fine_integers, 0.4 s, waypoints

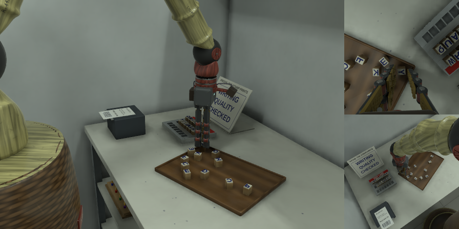R 553 306 48, -1 0 -100, 42 91 -1, 28. Base. Camera 330 -682 531, 11 92 -37, 99 -13 0
55302,30591,4782,-6672,-30637,90,2827,0,0,0

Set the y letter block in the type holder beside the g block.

55301,30603,3980,-6680,-30644,78,2828,15,10,1
